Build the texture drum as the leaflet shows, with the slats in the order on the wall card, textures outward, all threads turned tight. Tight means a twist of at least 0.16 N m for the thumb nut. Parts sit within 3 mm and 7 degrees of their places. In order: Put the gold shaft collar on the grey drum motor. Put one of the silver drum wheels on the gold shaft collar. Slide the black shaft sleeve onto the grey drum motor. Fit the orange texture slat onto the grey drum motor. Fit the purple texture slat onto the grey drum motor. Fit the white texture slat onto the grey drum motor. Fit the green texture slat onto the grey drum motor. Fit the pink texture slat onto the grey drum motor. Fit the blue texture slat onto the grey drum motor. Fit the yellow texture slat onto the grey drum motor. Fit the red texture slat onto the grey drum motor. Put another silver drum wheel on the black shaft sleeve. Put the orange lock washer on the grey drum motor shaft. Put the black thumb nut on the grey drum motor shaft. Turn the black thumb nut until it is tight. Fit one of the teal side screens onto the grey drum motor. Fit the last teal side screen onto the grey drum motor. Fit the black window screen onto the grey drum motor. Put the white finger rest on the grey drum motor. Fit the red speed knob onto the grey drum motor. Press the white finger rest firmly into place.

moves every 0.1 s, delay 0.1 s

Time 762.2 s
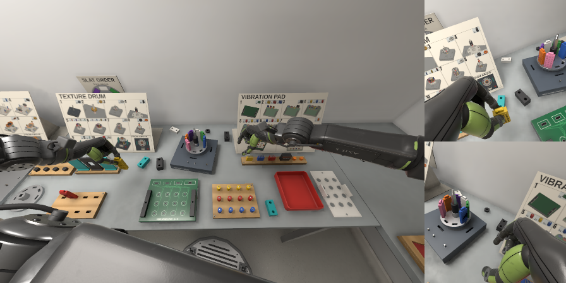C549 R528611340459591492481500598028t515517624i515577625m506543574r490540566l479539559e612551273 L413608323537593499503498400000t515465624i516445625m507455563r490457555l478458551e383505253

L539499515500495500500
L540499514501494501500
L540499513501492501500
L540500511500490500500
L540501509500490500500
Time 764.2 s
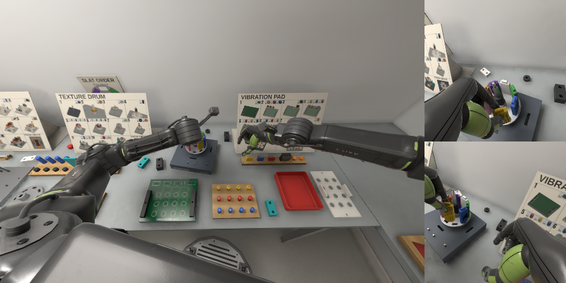C549 R528611339459591492481500598028t515517624i515577625m506543574r490540566l479539559e612551273 L483613352529593521563498422000t515465624i516445625m507455563r490457555l478458551e414591307

L500509502
L499509500
L499506500
hold
L500499499
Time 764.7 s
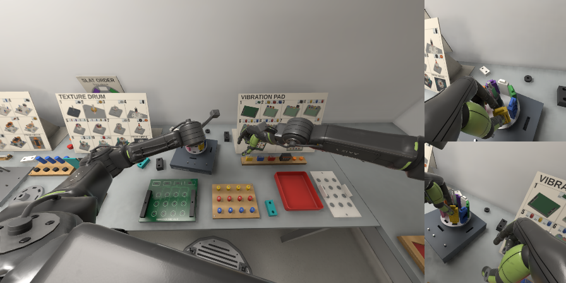C549 R528611339459591492481500598028t515517624i515577625m506543574r490540566l479539559e612551273 L484618354529593523565498424000t515465624i516445625m507455563r490457555l478458551e414593306

hold
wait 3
L499499498
hold
hold
L499501499
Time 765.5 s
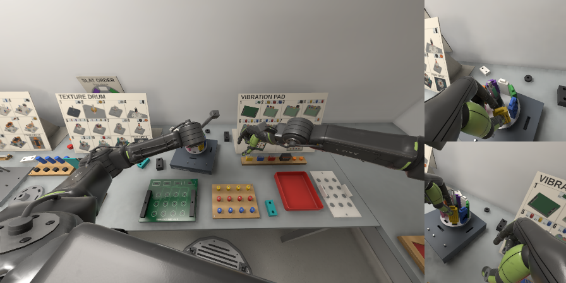C549 R528611339459591492481500598028t515517624i515577625m506543574r490540566l479539559e612551273 L483618354529593523565498424000t515465624i516445625m507455563r490457555l478458551e414593306

L498503499501501500500
L498503499
L498503499501501500500
L499503500
L500503500
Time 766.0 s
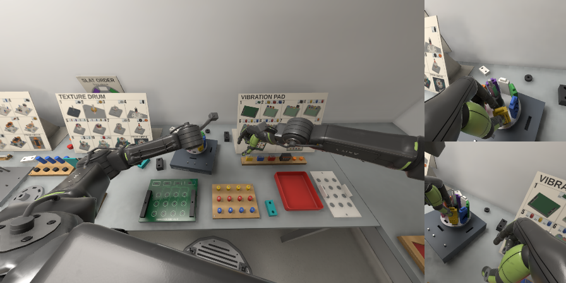C549 R528611339459591492481500598028t515517624i515577625m506543574r490540566l479539559e612551273 L482620354529593523564499423000t515465624i516445625m507455563r490457555l478458551e413594305

L500503499
L500503499
L500502499e499498501
L500502498
L500502498
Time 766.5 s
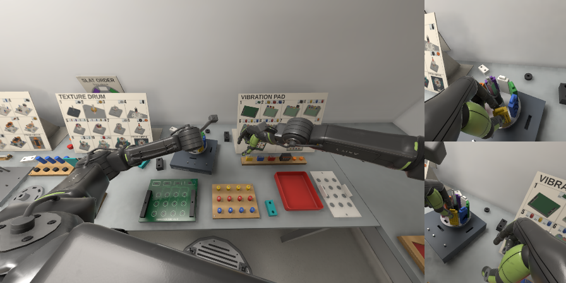C549 R528611339459591492481500598028t515517624i515577625m506543574r490540566l479539559e612551273 L482623354529593524564499423000t515465624i516445625m507455563r490457555l478458551e412594305

L500502499
L500502499
hold
hold
Lt502486495i502513495
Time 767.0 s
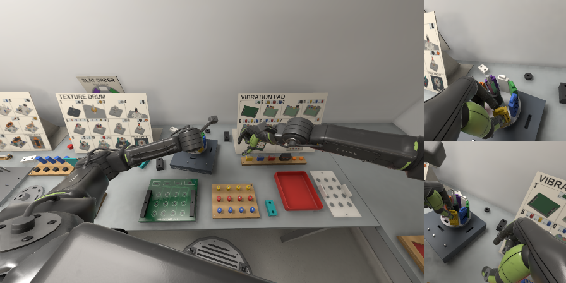C549 R528611340459591492481500598028t515517624i515577625m506543574r490540566l479539559e612551273 L483623354529593524564500423000t516465624i516446625m507455563r490457555l478458551e412594305

Lt499500500i500501500
Lt500502500i500498500
Lt500504500i499496500
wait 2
Lt500499500i500497500m500502503r500502504l500502503
Lt500499500i500497500m500501504r500501503l500501503
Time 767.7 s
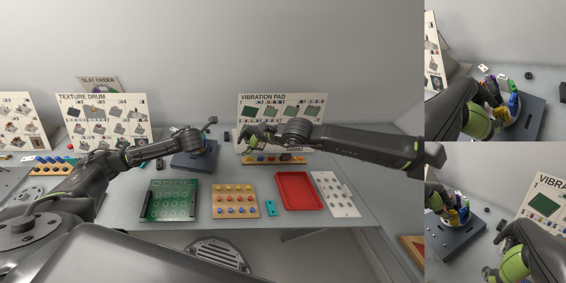C549 R528611339459591492481500598028t515517624i515577625m506543574r490540566l479539559e612551273 L482624354529593523564499423006t515470624i516441625m507455563r490457555l478458551e412594304

Li500497500m499501507r500502507l501502506
Lr500501504l501501503
hold
Lm500500502r500500502l500500502
Lm500500502
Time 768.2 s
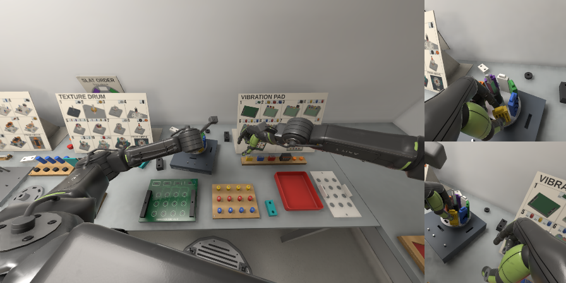C549 R528611339459591492481500598028t515517624i515577625m506543574r490540566l479539559e612551273 L483624354529593523564499423007t515469624i516438625m506457570r490459562l479460556e412594304

L500495498m500500502r500500502
L499488497m500500502r500500502l500500502
L498483497m500500502r500500502
L496482497m500500502
L493484495500502501500l501501501
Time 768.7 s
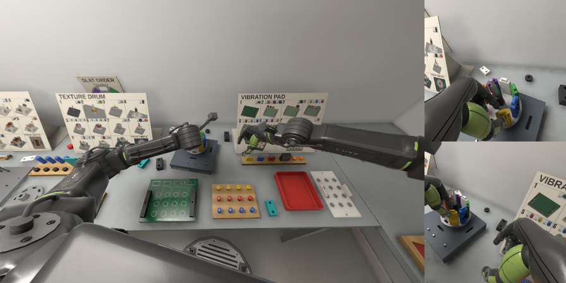C549 R528611339459591492481500598028t515517624i515577625m506543574r490540566l479539559e612551273 L482619353529593524564499423006t515469624i516438625m506457573r490460566l478460559e412593305

L489488494501504501500
L481493492500506500500
L471496489500508500500
L464497486500511500500t499505501i499495500e451476472
L460497485500512499500e446466464
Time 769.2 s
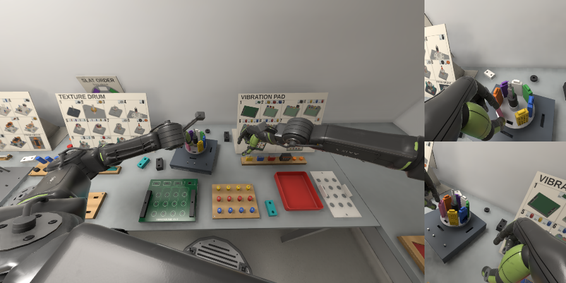C549 R528611339459591492481500598028t515517624i515577625m506543574r490540566l479539559e612551273 L471614349531593521555500416007t515469624i516437625m506457574r490460566l479461560e401588300

L457498484500513500500t500504500e446457457
L458498484500513500500
L458497484500513500500
L458497483500513500500
L458497483500514500500
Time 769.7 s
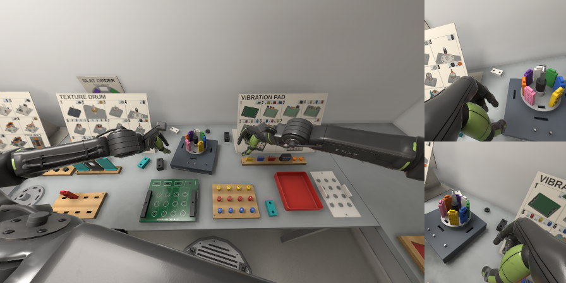C549 R528611340459591492481500598028t515517624i515577625m506543574r490540566l479539559e613551273 L449614341535593513533500406014t515474624i515433625m506457574r490460566l479461560e375563277

L459499484500514499500
L458499485500512499500e501445465
L458497486500511500500e507452472
L458496485500510500500e512454480
L458498483500509500500
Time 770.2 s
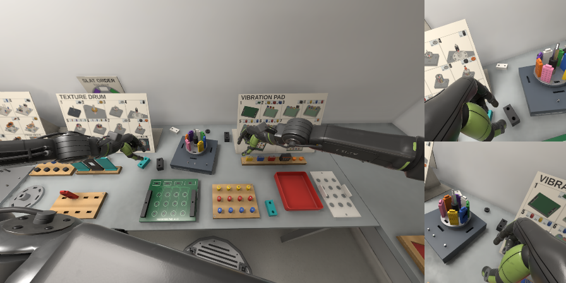C549 R528611340459591492481500598028t515517624i515577625m506543574r490540566l479539559e613551273 L425614332537593504510500401014t515474624i515433625m506457574r490460566l479461560e371529257

L460499482500506500500
L461502481500504500500
L461503480
L460504481
L459504482
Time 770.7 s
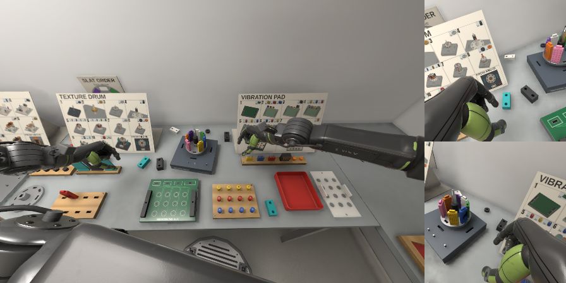C549 R528611340459591492481500598028t515517624i515577625m506543574r490540566l479539559e612551273 L402615322537593501502500400014t515474624i515433625m506457574r490460566l479461560e378513252

L459505481
L459505481
L459505482
L459505482
L460504482
